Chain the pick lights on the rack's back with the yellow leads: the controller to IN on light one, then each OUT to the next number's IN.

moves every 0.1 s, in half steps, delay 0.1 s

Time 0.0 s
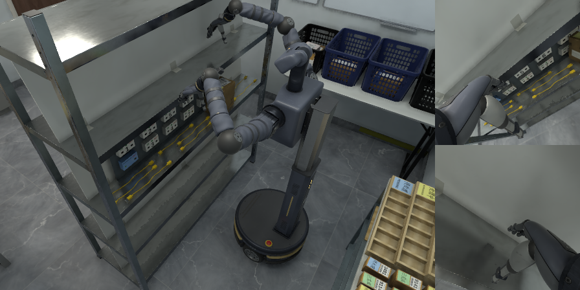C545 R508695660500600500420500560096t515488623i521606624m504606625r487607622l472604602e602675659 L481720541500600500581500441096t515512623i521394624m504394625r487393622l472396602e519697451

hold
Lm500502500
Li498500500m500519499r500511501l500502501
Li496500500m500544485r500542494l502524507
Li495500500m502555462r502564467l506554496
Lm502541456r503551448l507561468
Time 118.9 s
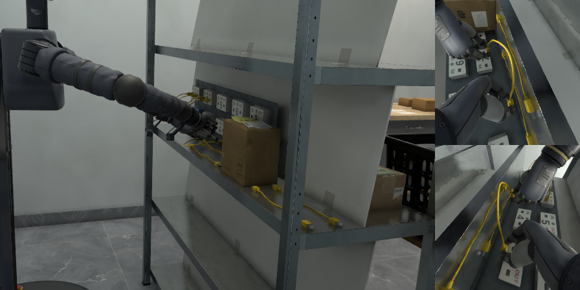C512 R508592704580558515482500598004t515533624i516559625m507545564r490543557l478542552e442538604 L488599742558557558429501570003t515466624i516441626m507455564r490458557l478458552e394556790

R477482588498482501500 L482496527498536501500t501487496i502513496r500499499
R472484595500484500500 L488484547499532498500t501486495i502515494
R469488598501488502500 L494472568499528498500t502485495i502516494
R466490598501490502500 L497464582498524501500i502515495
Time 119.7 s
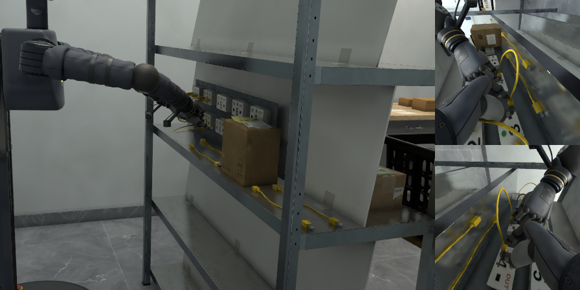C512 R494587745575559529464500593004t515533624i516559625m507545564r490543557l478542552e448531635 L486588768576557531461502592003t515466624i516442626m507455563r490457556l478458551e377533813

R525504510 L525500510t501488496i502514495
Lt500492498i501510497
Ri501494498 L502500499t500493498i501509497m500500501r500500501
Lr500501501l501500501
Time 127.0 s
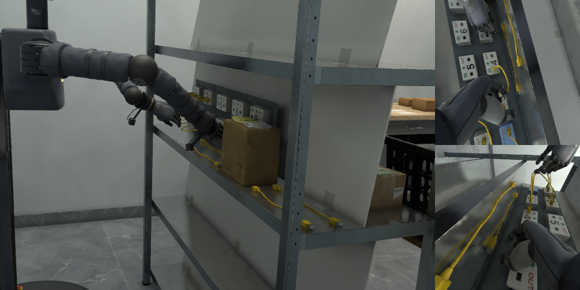C512 R520599705577557530464500593013t515527624i515566625m506544574r490540566l479539559e448524622 L462591763537558573411500545013t515473624i515433625m506456574r490460566l479461560e386536806

hold
hold
L501500502
hold
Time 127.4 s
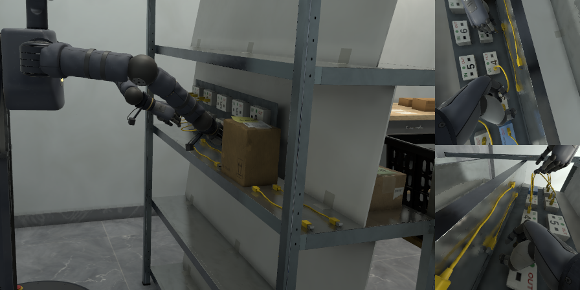C512 R519599705577557530464500593013t515527624i515566625m506544574r490540566l479539559e448524622 L462591763537557573411500545013t515473624i515433625m506456574r490460566l479461560e386536806

R509508504t500509500i501492500
R520520512t500504499i500496499
R518526513t500499500i499500500
R508524507t500502500i500497500
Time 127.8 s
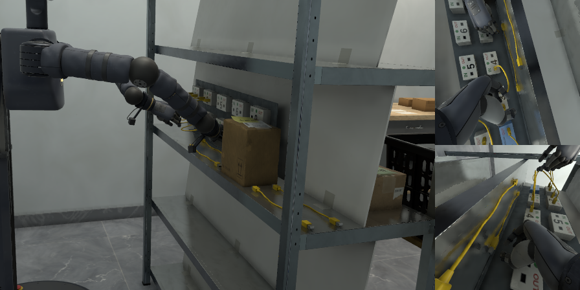C512 R522603707577557530464500593006t515531623i515562624m506544574r490540566l479539559e449527628 L462591764537557573411500545013t515473624i515433625m506456574r490460566l479461560e386536806

R503520501t500501501i500498501
R499518498t500503501
R489514496t500504500i501497500
R479506493t501509497i502491497m500500499r500500499
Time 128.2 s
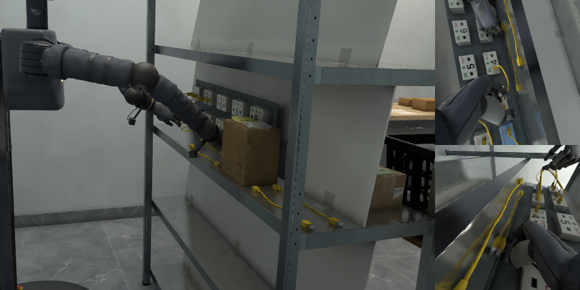C512 R522606707577557530464500593005t514532625i516560625m506544574r490540566l479539559e449530629 L462591763537557573411500545013t515473624i515433625m506456574r490460566l479461560e386536806

R470502490t503519493i503481493m500500497r500500497l500500497
R467502488
R469502487t502514495i502487495m500500497r500500497
R470500488i502489495m500500497r500500497l501501498
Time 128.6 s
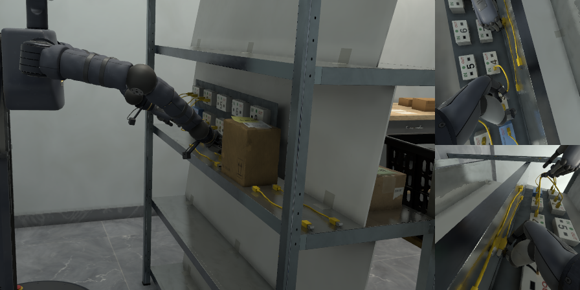C512 R516607705577557529464500593000t514541622i517551623m506544572r490540563l479539557e448531621 L462591764537557573411500545013t515473624i515433625m506456574r490460566l479461560e386536806

R479484495t502511496m500500497r500500497l501501498
R496462500t502507498i501493498m500500497r500500497l501501498
R502464504501510502500t501495502i499507502m500499504r500499503l500500502
R496486509499522503500m500499506
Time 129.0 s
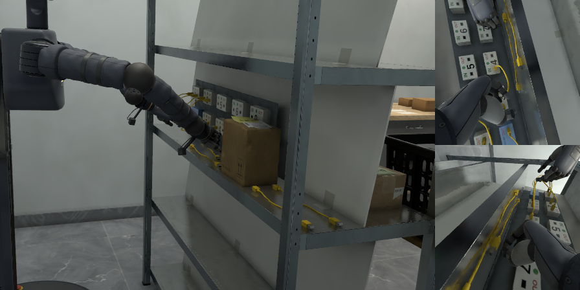C512 R513602704577557529465500594000t514541622i517551624m506544568r490540560l479540555e447530615 L462591763537557573411500545013t515473624i515433625m506456574r490460566l479461560e386536806

R492500506498528501500
R497500499499532498500r500500502l500500502e462610479
R501498497501534497500r500501501
R501494502501536497500r500501501 L500500500
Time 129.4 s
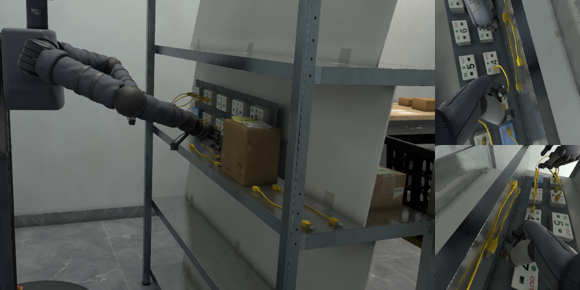C512 R512601704581558508490500599000t515536624i516557625m506543574r491539565l479540558e440551610 L462591763537557573411500545013t515473624i515433625m506456574r490460566l479461560e386536806

R499496503500536500500r500501501l500499501 L500500500
R500498504500536500500
R499500507501536497500 L500500500
R496498506501536497500
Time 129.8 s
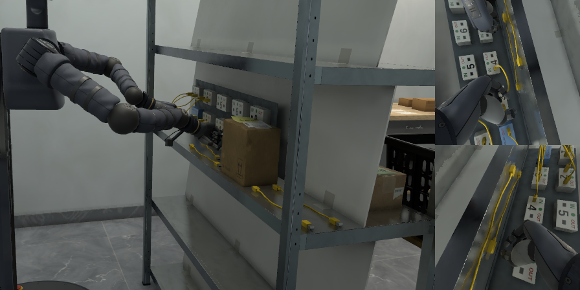C512 R512601704580558486517500599000t515536624i516557625m506543574r491540566l479539559e435563616 L463591763537557573411500545013t515473624i515433625m506456574r490460566l479461560e386536806

R495498507500536500500
R496498509500536500500
R497498508499534498500
R498498505499534498500
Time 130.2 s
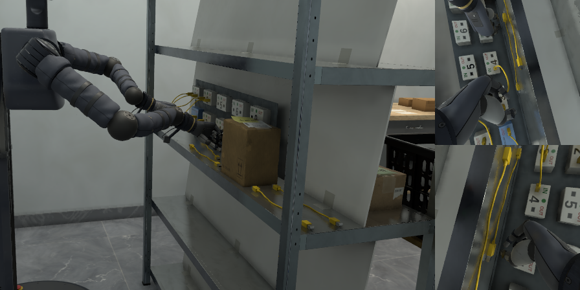C512 R511601704575558467540500592000t515536624i516557625m506543574r491540566l479539559e433568623 L462591763537557573411500545013t515473624i515433625m506456574r490460566l479461560e386536806

R498500505500536500500
R498500505500536500500
R500500504499534498500
R500498504499534498500
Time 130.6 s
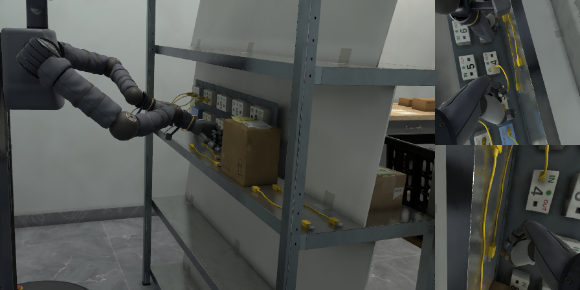C512 R511601704563558449563500577000t515536624i516557625m506543574r491540566l479539559e432570636 L462591763537557573411500545013t515473624i515433625m506456574r490460566l479461560e386536806

R500498504500536500500
R500498504498536501500
R499498503498534501500
R501500502500534500500
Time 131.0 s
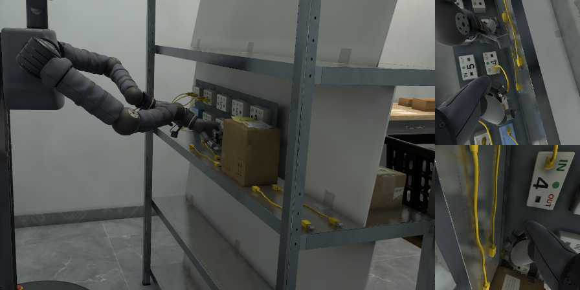C512 R510600704545557432583500555000t515536624i516557625m506543574r491540566l479539559e431568653 L462591763537557573411500545013t515473624i515433625m506456574r490460566l479461560e386536806

R502500504500536500500e502462566
R502498504500536500500
R501496502499528498500e500458558
R498498501499514498500
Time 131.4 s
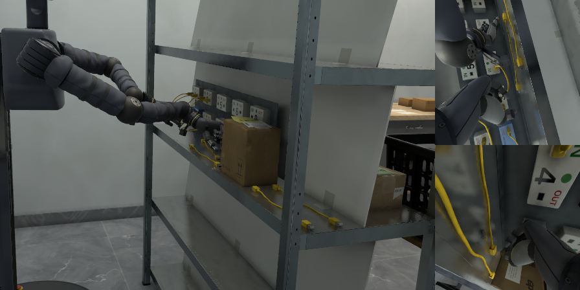C512 R510601705526557422595500532000t515536624i516557625m506543574r491540566l479539559e431559667 L462591764537557573411500545013t515473624i515433625m506456574r490460566l479461560e386536806

hold
hold
hold
Rt500492500i499508500
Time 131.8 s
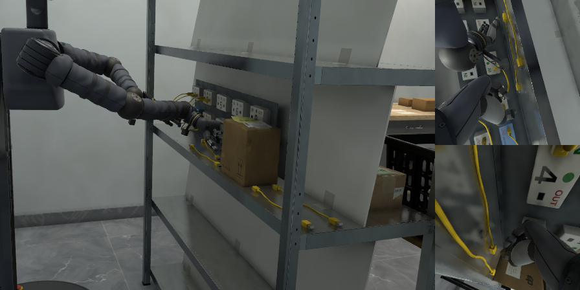C512 R510600704525557422595500531000t515536624i516557625m506543574r491540566l479539559e431559668 L462591763537557573411500545013t515473624i515433625m506456574r490460566l479461560e386536806

Rt500491500i499509500
hold
hold
hold
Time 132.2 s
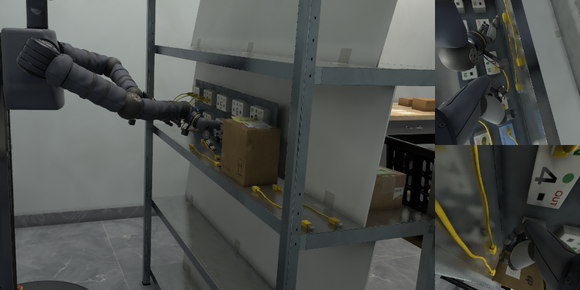C512 R510600704525557422595500531012t515528624i515566625m506543574r491540566l479539559e431559668 L462591763537557573411500545013t515473624i515433625m506456574r490460566l479461560e386536806

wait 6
R498498501
hold
hold
hold
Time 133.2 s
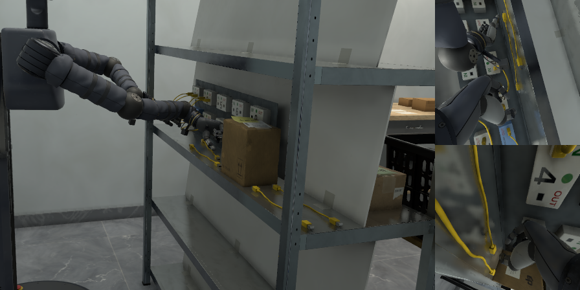C512 R509600705525557422595500531012t515527624i515566625m506543574r491540566l479539559e431559668 L462591764537557573411500545013t515473624i515433625m506456574r490460566l479461560e386536806

R494518492501508502500
R491534487501514502500e494492519
R494536492500510500500e496490520
R499524498e496494515
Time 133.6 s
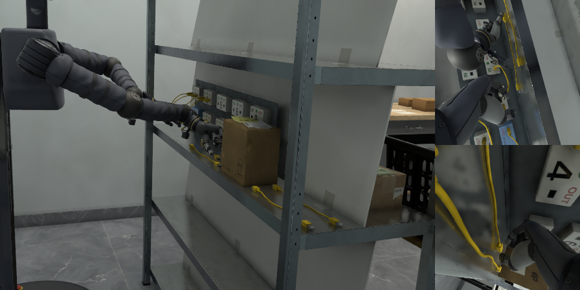C512 R508605703520557420597500525012t515527624i515566625m506543574r491540566l479539559e430558670 L462591763537557573411500545013t515473624i515433625m506456574r490460566l479461560e386536806

R500512500
hold
R499502498
hold
hold
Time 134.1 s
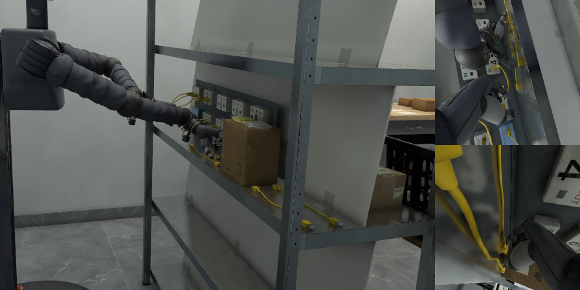C512 R508607703520557420597500524012t515528624i515566625m506543574r491540566l479539559e429557672 L462591763537557573411500545013t515473624i515433625m506456574r490460566l479461560e386536806

hold
Rt500504500i500497500
hold
Rt500504500i500496500
Rt500504500i500496500
R500496500i500496500
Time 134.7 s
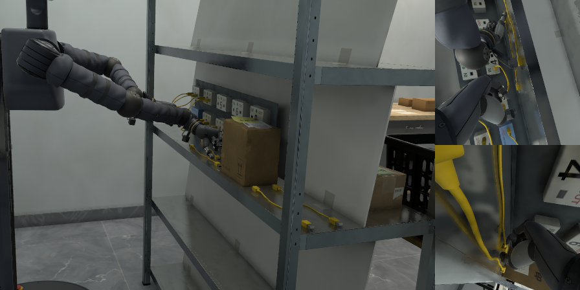C512 R508608703520557420597500524008t515531624i515564625m506543574r491540566l479539559e429557672 L462591763537557573411500545013t515473624i515433625m506456574r490460566l479461560e386536806

R500486500t501504500i501495500
R501476502500492500500t500504500i500495500e520496468 L507502501500498500500
R496468504500478500500t501503499i501497499e536496433 L519504502500496500500
R490472503500468500500t501508497i501492497m500500498r499500498l500500498e537498414 L528508502500494500500
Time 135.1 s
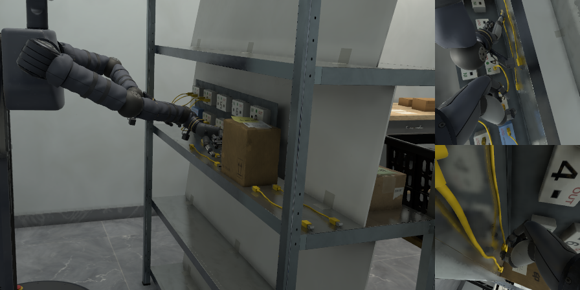C512 R508605703522557421596500527003t515533625i515561626m506543574r491540566l479539559e431557669 L463591764536558573410500544013t515473624i515433625m506456574r490460566l479461560e386536806

R489480501500464500500t501513495i502487495m500500497r500500497e528502419 L530510503500494500500
R490488503500462500500m500500497l501500497 L531510504500494500500
R491492504500462500500t501513496i502487496m500500497r500500497l501501497 L531510504499494498500
R491496504500462500500m500500497r500500497 L530510503499494498500
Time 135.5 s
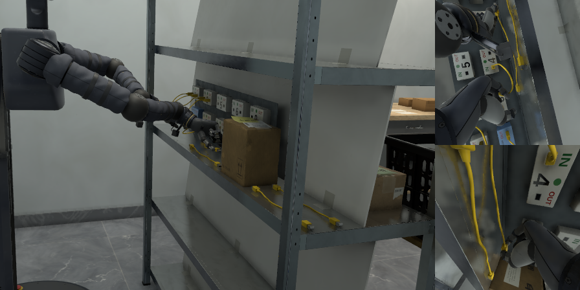C512 R507600704545557431584500555002t515535624i516560625m506543572r491540563l479539557e439558647 L470593765532557575408500539013t515473624i515433625m506456574r490460566l479461560e391538802

R491498504501462502500i502487495m500500497l500500498 L530510501500496500500
R492498502501462502500m500500497r500500497l500500498 L530508503500496500500
R492498502500464500500 L531508504500494500500
R492498502500464500500m500500497r500501497l500501498 L530508505500494500500
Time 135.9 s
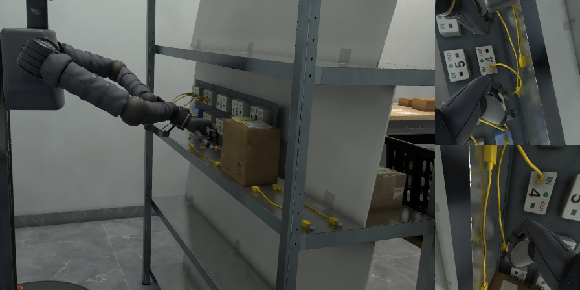C512 R505599706563557447565500576002t515535624i516559625m507544568r491540559l479540554e440558634 L477596766529558576407500536013t515473624i515434625m506456574r490460566l479461560e394540798

R494498501500462500500 L531508504500494500500e519500479
R494498501500462500500m500500497l500501498 L532510506502494499500
R494498501500462500500m500500497r499501499 L533508503501494497500i499500500
R494498501501462502500 L532508502499496498500
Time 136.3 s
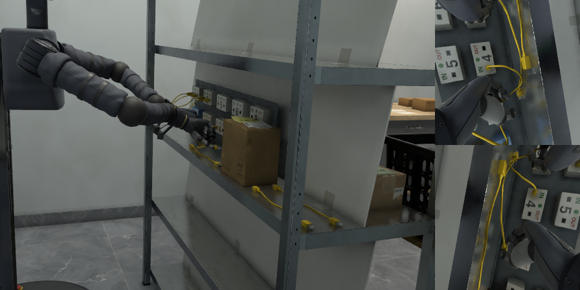C512 R504599707575557467540500592002t515535624i516559625m507544565r491541557l479541552e440556622 L484598767525557578405500531013t515473624i515434625m506456574r490460566l479461560e398541793

R494498501501462502500 L530510503500496500500
R495496503500462500500m500501499r500502499l500501500 L530512503500494500500
R496496502500462500500 L530512503500494500500i500498501
R496498502500470500500 L524508504500496500500
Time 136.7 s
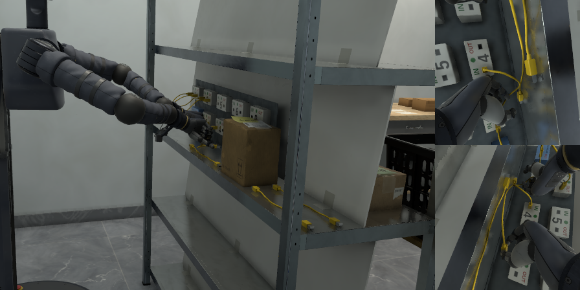C512 R503598708581557487516500599002t515535624i516559625m507544563r490542556l478541551e440553615 L490599768523557579404500527012t515473624i515435625m506456574r490460566l479461560e401542789

R498498501503486501500 L513502503
R500500500501496502500 L503500501i499498500
hold
hold
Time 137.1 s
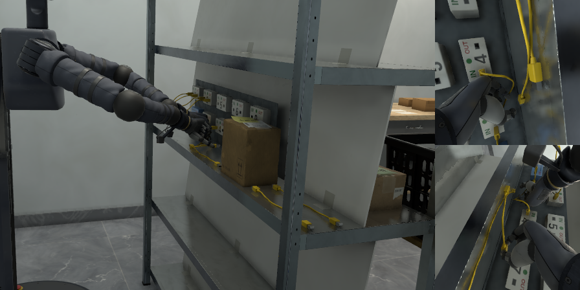C512 R503598708582557498502500600002t515535624i516559625m507545562r490543556l478542551e441550611 L493601768521557579403500525012t515473624i515434626m506456574r490460566l479461560e403543786

hold
hold
hold
L500500500i500498500
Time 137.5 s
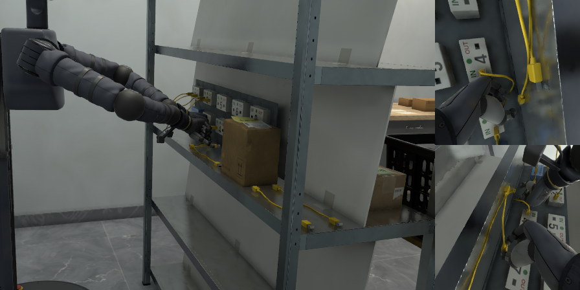C512 R503598709582558498502500600002t515535624i516559625m507545562r490543556l478542551e441550611 L493601768521557579403500525013t515473624i515434625m506456574r490460566l479461560e403543786

hold
L499500498
hold
L500500500
L500502500
L500516496500498500500
L502532490500496500500e508512480
L503536492
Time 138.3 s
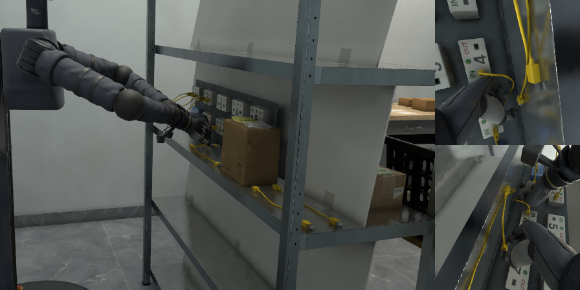C512 R503598709582557498502500600002t515535624i516559625m507545562r490543556l478542551e441550611 L493602767521557579403501525013t515473624i515434625m506456574r490460566l479461560e403544785

L500530500
L498518501
hold
hold
